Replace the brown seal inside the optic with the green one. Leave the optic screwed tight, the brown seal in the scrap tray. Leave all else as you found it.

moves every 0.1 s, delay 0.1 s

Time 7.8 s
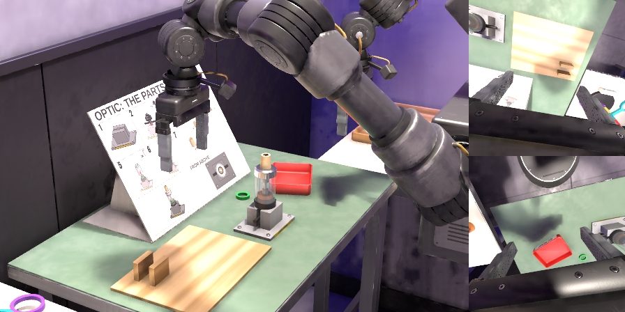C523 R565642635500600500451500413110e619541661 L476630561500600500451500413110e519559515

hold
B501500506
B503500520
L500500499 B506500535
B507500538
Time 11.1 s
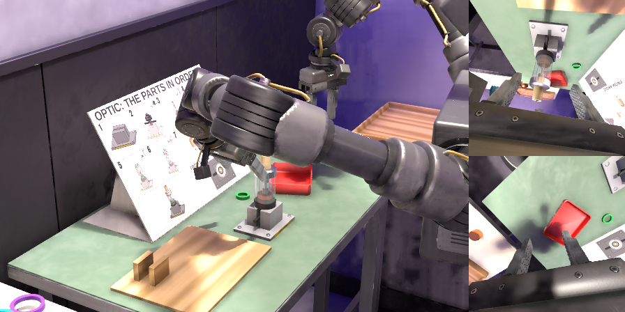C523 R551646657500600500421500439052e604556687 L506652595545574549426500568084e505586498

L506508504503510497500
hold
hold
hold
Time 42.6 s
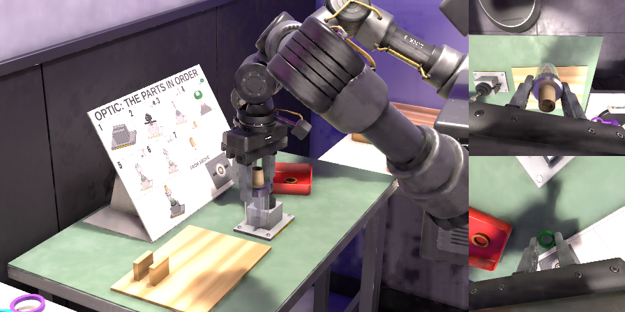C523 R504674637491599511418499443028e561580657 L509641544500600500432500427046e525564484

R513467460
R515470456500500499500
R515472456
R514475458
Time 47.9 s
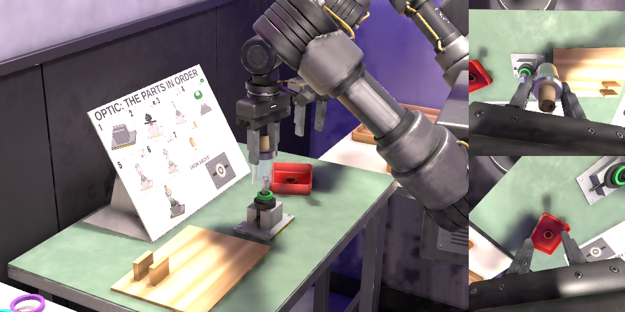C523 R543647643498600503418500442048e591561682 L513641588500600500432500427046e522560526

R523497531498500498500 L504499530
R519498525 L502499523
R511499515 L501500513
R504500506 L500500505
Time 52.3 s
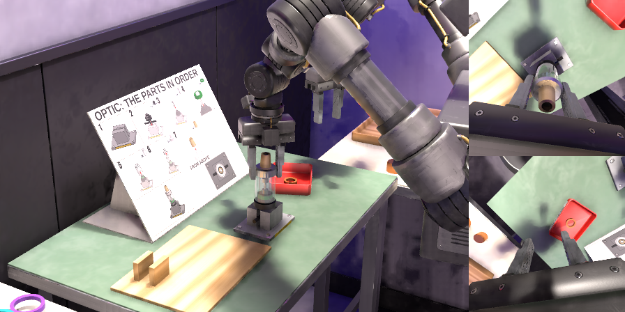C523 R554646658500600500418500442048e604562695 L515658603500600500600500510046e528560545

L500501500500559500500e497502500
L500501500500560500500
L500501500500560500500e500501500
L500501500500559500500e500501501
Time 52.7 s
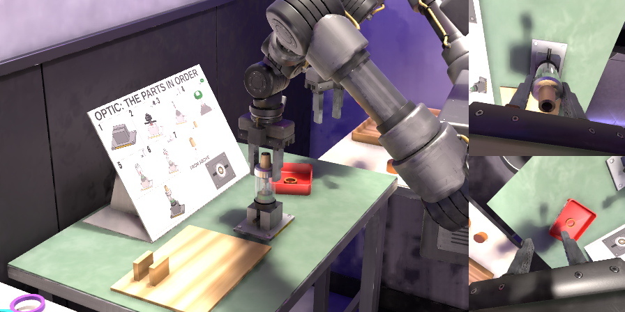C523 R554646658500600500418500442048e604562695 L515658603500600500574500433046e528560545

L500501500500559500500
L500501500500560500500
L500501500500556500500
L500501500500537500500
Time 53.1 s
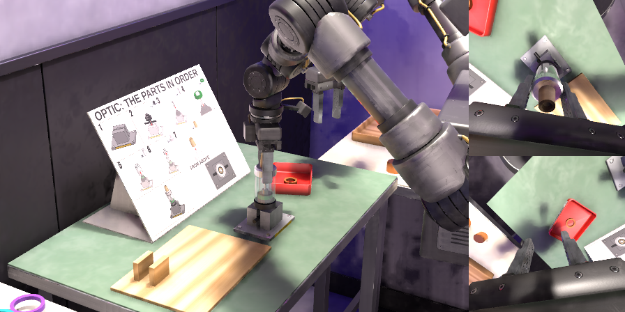C523 R554646658500600500418500442048e604562695 L515658603500600500500500400046e529559545

hold
L500501500500503500500
hold
hold
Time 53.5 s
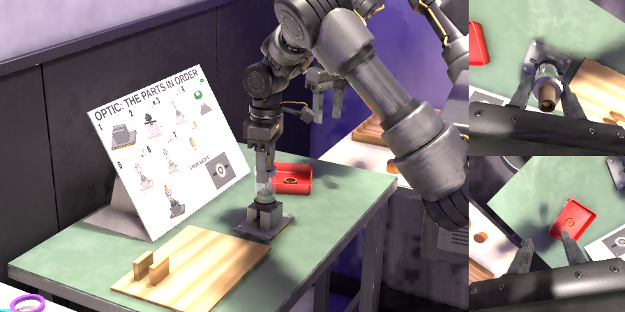C523 R554646658500600500418500442048e604562695 L515658603500600500468500405046e531558546

L500500500
hold
hold
hold
L500500500500500500511
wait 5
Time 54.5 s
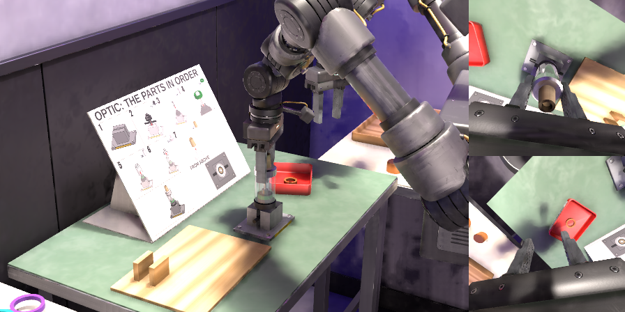C523 R554646658500600500418500442048e604562695 L515658603500600500468500405053e531558546

hold
hold
L500500500500491500500
L500500500500470500500
L500501500500451500500
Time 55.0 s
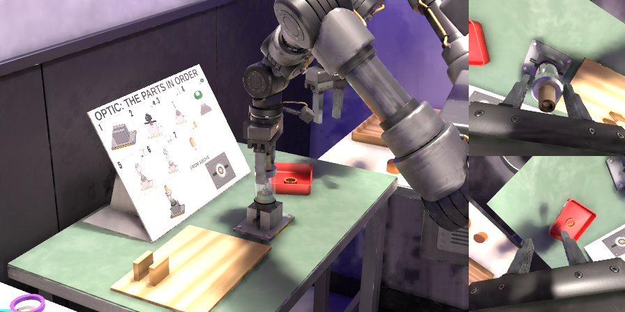C523 R554646658500600500418500442048e604562695 L515658603500600500472500404057e531558546

L500501499500442500500
L500500499500440500500
L500500500500441500500e491507497
L500500500500440500500
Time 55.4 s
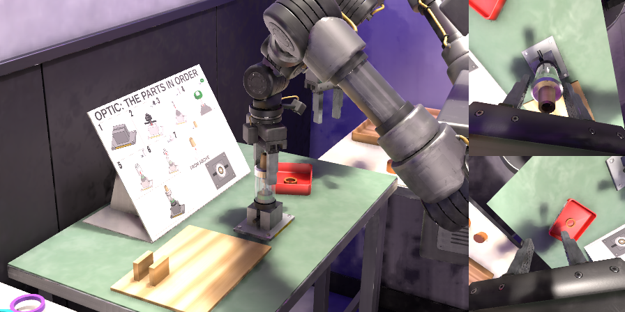C523 R554646658500600500418500442048e604562695 L515659603500600500544500410057e526561544

L501500500500441500500
L500500500500441500500
L500500500500440500500
L500500500500440500500e493508499
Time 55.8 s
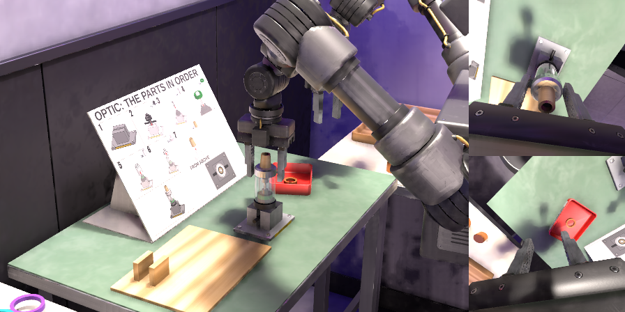C523 R554646658500600500418500442048e604562695 L515659603500600500596500473057e522565543

L501500500500441500500
L501499500500441500500
L500500500500440500500
L499500500500440500500
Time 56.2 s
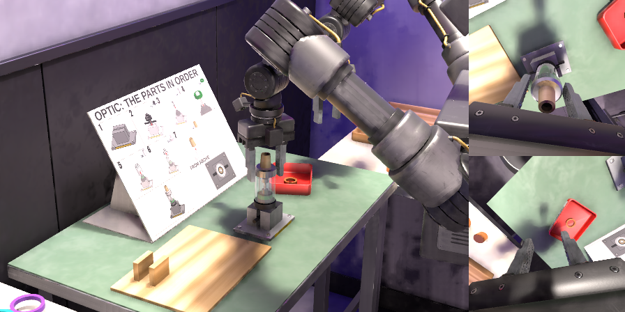C523 R554646658500600500418500442048e604562695 L515659603500600500585500553057e519568542

L500500500500440500500e494509501
L501500500500441500500
L501500500500440500500
L500500500500441500500e498503501
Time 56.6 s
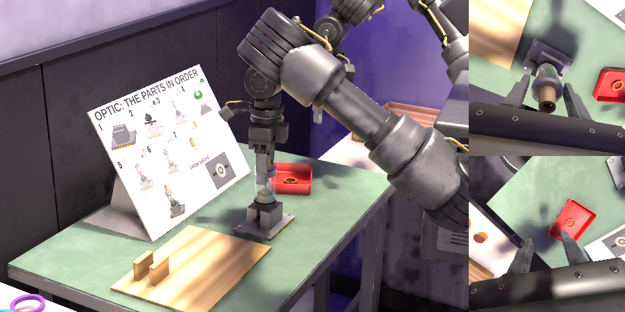C523 R554646658500600500418500442048e604562695 L515659603500600500517500599057e515573542

L499500500500440499500e501498501
L500500500500441499500
L501500500500440500500e501500501
L500500499499441500500e501499501
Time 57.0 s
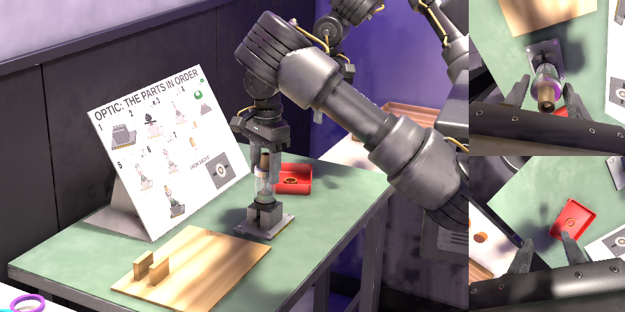C523 R554646658500600500418500442048e604562695 L515659603500600500438500579057e514574542

L500500499500440500500e500500501
L500500500500441500500e500499500
L500500500500441500500
L500499500500440500500e499503500
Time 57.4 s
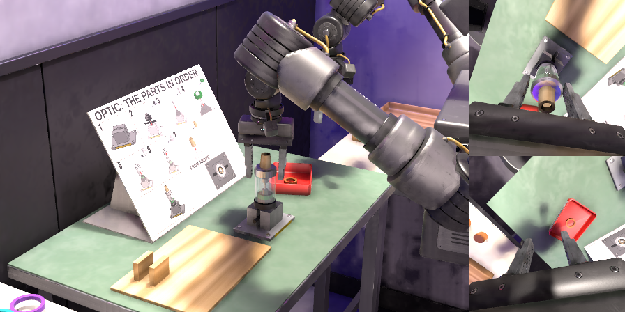C523 R554646658500600500418500442048e604562695 L515659603500600500400500507057e515574542

L501500500500440500500e501499499
L500500500500449500500
L500500500500471500500
L500500500500489500500
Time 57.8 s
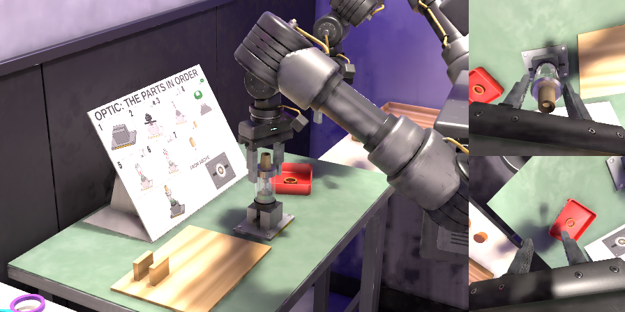C523 R554646658500600500418500442048e604562695 L515659603500600500425500434057e515574542

hold
hold
hold
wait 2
L500500499
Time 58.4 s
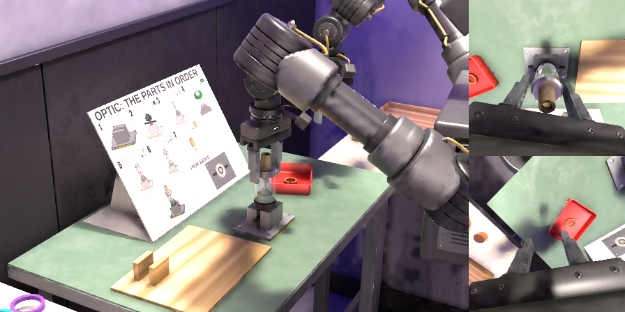C523 R554646658500600500418500442048e604562695 L515659603500600500432500427057e514574542

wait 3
L500500500500500500460
L500500500500500500460
L500500500500500500460
hold
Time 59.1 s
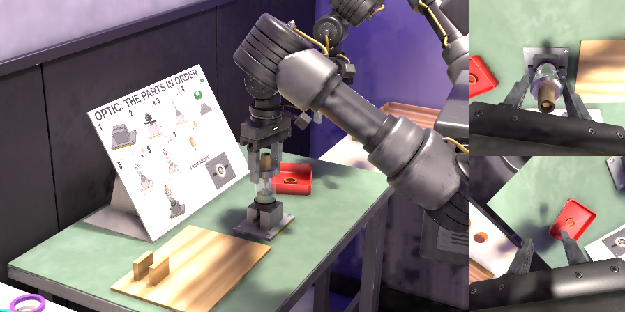C523 R554646658500600500418500442048e604562695 L515659603500600500432500427057e514574542

L500500499500500500490
L500500499500500500490
L500500500500509499490
L500500500500530499500e504493499
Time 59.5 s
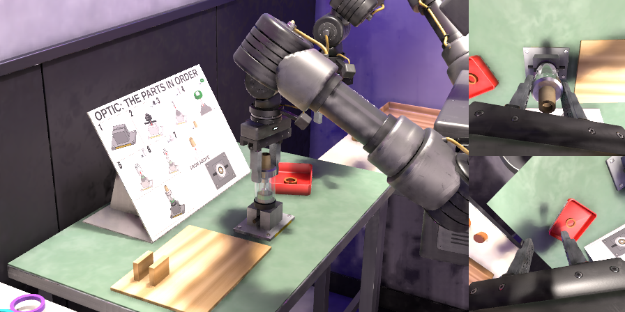C523 R554646658500600500418500442048e604562695 L515659603500600500432500427046e514574542

L500500500500549500500
L501500499500558500500
L501500499500560500500e508490500
L500500500500560500500
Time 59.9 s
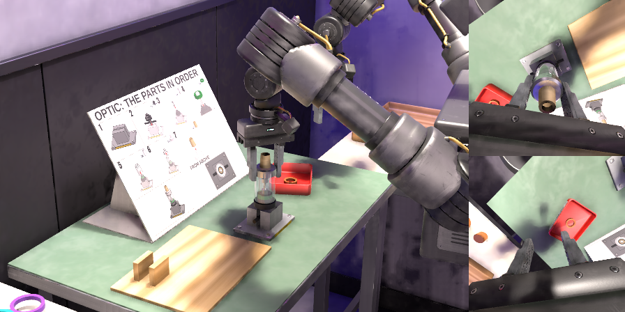C523 R554646658500600500418500442048e604562695 L515659603500600500403500476046e516572542

L500500500500560500500
L500500500500559500500e509490502
L500500500500559500500
L501500499500559500500
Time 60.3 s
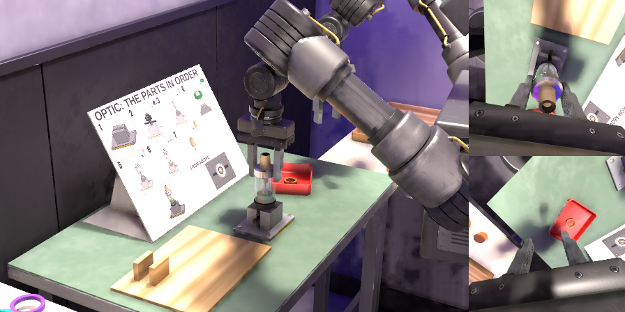C523 R554646658500600500418500442048e604562695 L515659603500600500417500556046e519568542

L501500499500560500500e510490503
L500500499499559500500
L500500499499559500500
L500500499499559500500
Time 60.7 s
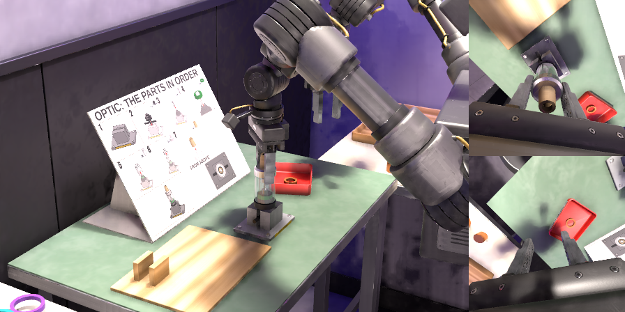C523 R554646658500600500418500442048e604562695 L515659603500600501486499599046e523564543

L500500499499560500500e512490505
L500500499499560500500
L500500499500559500500e505496503
L500500499500559500500
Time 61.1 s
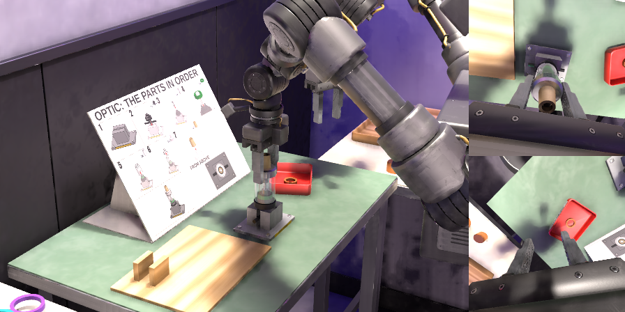C523 R554646658500600500418500442048e604562695 L515659603500600500564499577046e527560545

L500500499500560501500e500501500
L500500499500560501500
L499500499500559500500e498502500
L499500500500560500500
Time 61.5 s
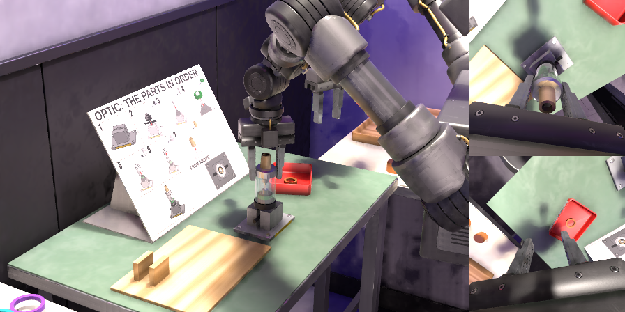C523 R554646658500600500418500442048e604562695 L515659603500600500600500505046e528560545

L500500500500560501500e498501500
L500500500500560501500
L500500500500560500500e500500500
L500500500500560500500e501500500
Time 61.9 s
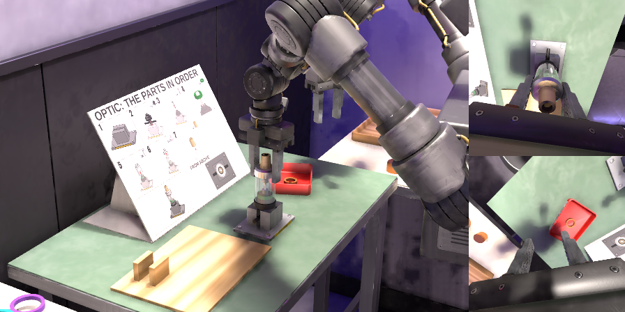C523 R554646658500600500418500442048e604562695 L515659603500600500571500429046e527560545

L500500500500560500500
L500500500500560500500
L500500500500551500500
R500500500 L500500500500530500500
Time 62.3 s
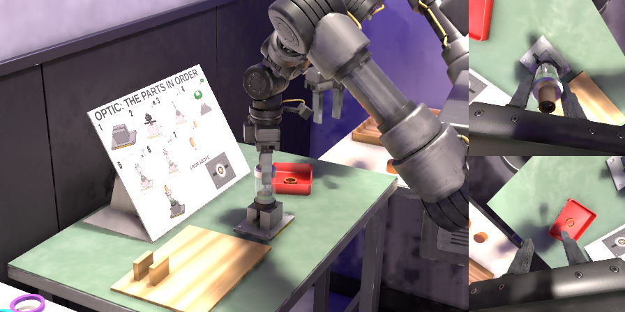C523 R554646658500600500418500442048e604562695 L515659603500600500494500400046e529559546

hold
hold
hold
L500500499500500500511
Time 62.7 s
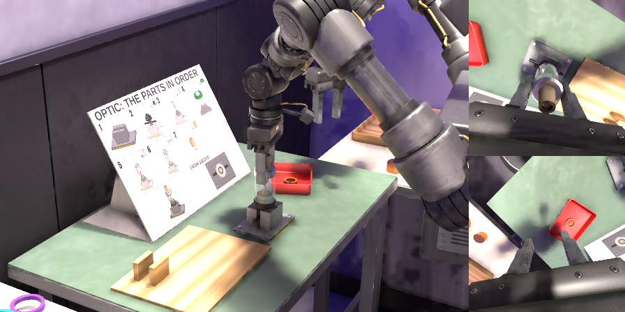C523 R554646658500600500418500442048e604562695 L515659603500600500468500405046e530558546

hold
hold
hold
hold
hold
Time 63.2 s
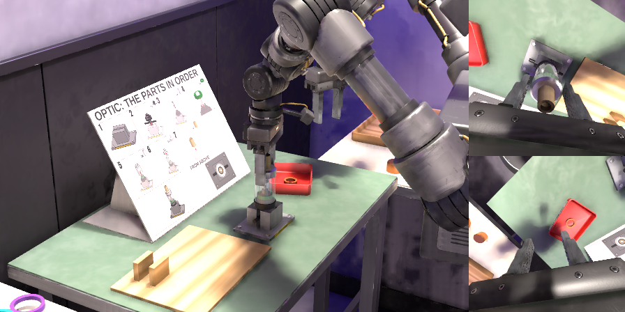C523 R554646658500600500418500442048e604562695 L515659603500600500468500405057e530558546

L501500501500492500500
L501500500500472500500
L500500500500454500500
L499500500500446500500
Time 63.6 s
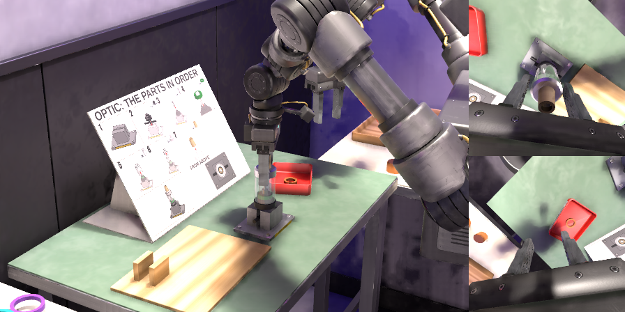C523 R554646658500600500418500442048e604562695 L515659603500600500492500400057e529559546

L500500500500445500500e491506497
L500500500500445500500
L500500500500444500500
L500500500500444500500
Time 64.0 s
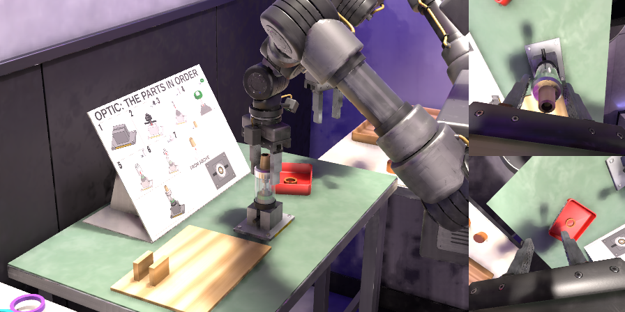C523 R554646658500600500418500442048e604562695 L515659603500600500564500423057e525562544

L500500500500453500500
L500500500500473500500
L500500500500491501500
hold
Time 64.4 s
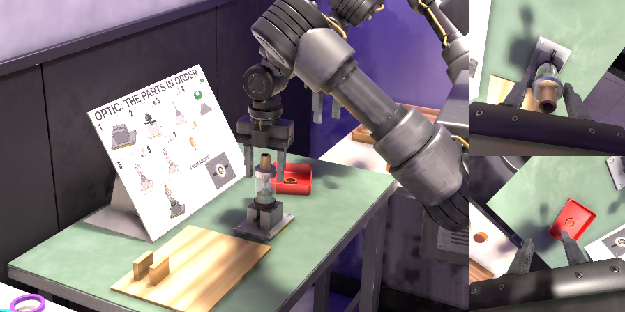C523 R554646658500600500418500442048e604562695 L515659603500600500594500467057e522565543

hold
L500500499500500500460
L500500499500500500460
L500499500500500500460
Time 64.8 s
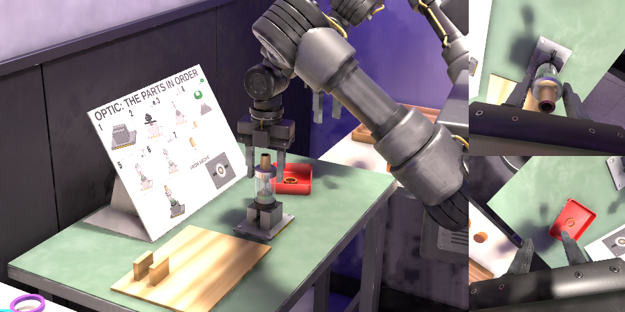C523 R554646658500600500418500442048e604562695 L515659603500600500594500467047e522565543

L500499500500500500490
L500499500500501500490
L500500500500514500490
L500500500500530500500e507494502
L500500500500539500500
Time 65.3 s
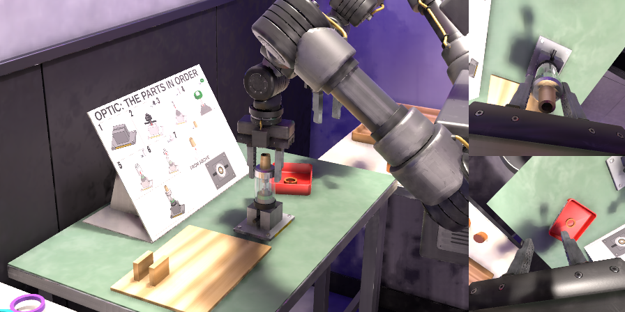C523 R554646658500600500418500442048e604562695 L515659603500600500592500461045e522565543

L500500500500541500500
L500499500500538500500
L501499500500533500500
L501499500500527500500
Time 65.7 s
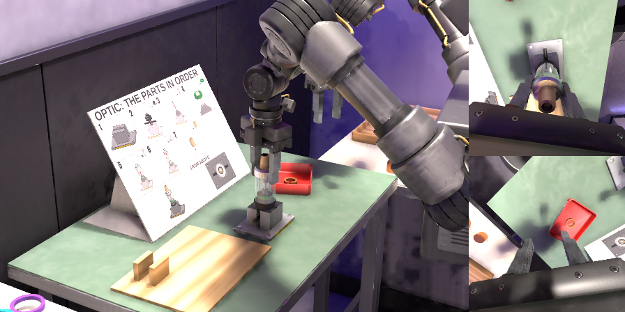C523 R554646658500600500418500442048e604562695 L515659603500600500558500419045e525562544

L501499499500522500500
L501499499500517500500
L501499499500514500500
L500499499499510500500
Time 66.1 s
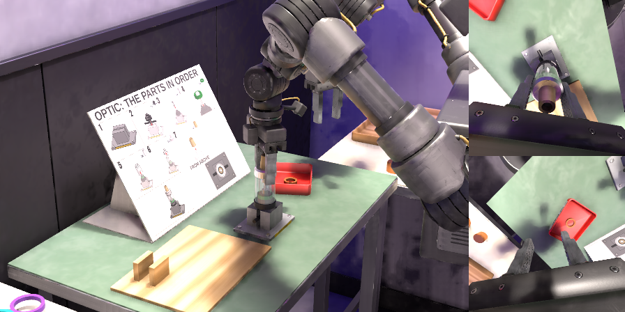C523 R554646658500600500418500442048e604562695 L515659603500600501530501405045e526561544

hold
L501500500
hold
hold
L501500500500503499534
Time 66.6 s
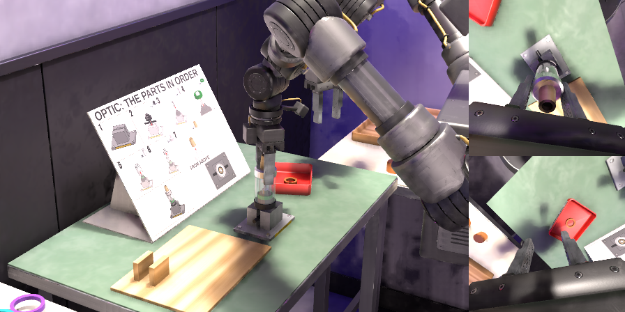C523 R554646658500600500418500442048e604562695 L515659603500600500524500403046e527561545

hold
hold
hold
hold
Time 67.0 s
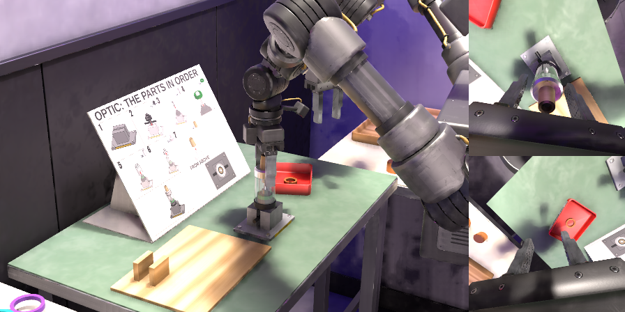C523 R554646658500600500418500442048e604562695 L515659603500600500522500402071e526561545

hold
L500495499e505495500
L500484499
L500472500
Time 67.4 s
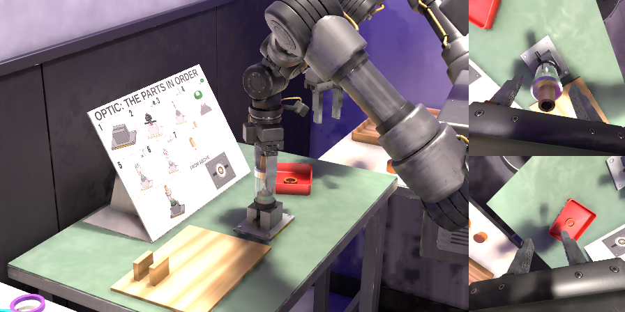C523 R554646658500600500418500442048e604562695 L515658603500600500521500402080e527560545

L500462500
L500459496
L498461486
L496470473
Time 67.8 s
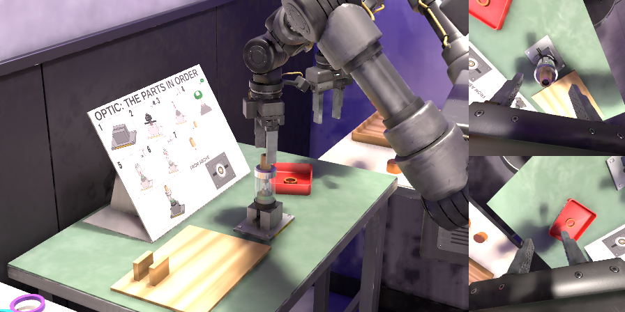C523 R554646658500600500418500442048e604562695 L515643602500600500521500402080e533554541

L495483461e500491462
L494493455e493497458
L493498456e489502458
L494499462e490505464
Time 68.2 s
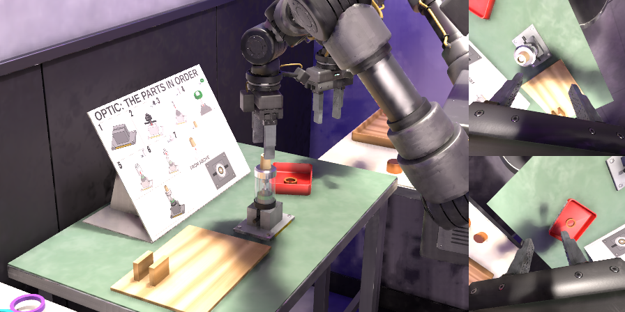C523 R554646658500600500418500442048e604562695 L513637586500600501521500402080e534550527

L496499470e494504471
L498499478
L499499488
hold
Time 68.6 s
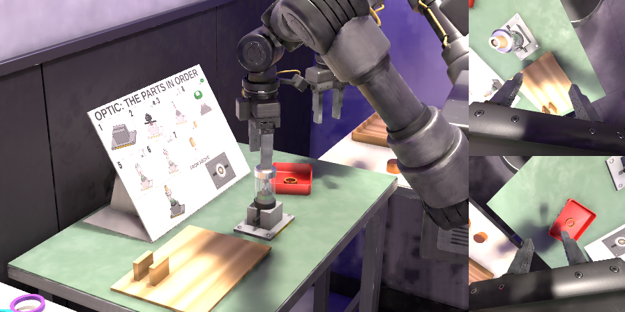C523 R554646658500600500418500442048e604562695 L511636575500600501521500402080e531551514

hold
hold
hold
hold
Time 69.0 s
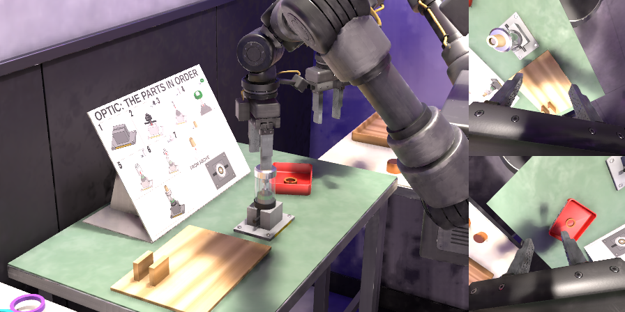C523 R554646658500600500418500442048e604562695 L511636574500600500521500402080e531551514

hold
hold
hold
hold
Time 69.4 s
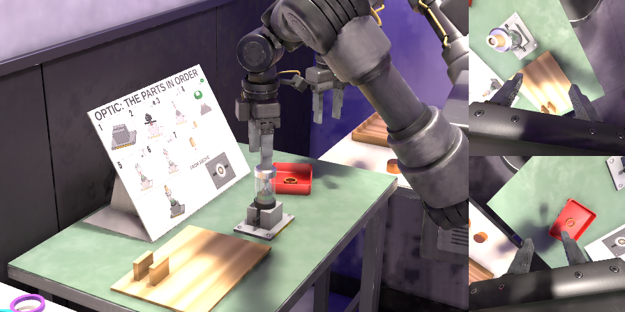C523 R554646658500600500418500442048e604562695 L511636574500600500521500402080e532551514

hold
hold
hold
hold
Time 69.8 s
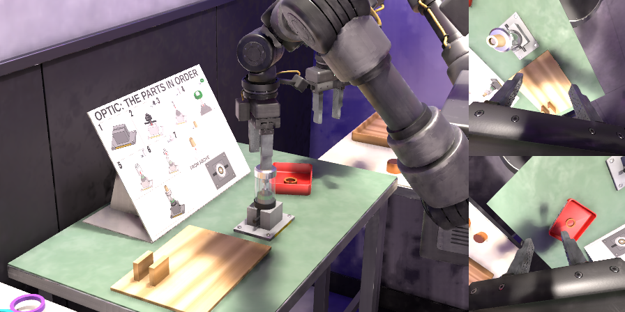C523 R554646658500600500418500442048e604562695 L511636574500600500521500402080e532551514

done
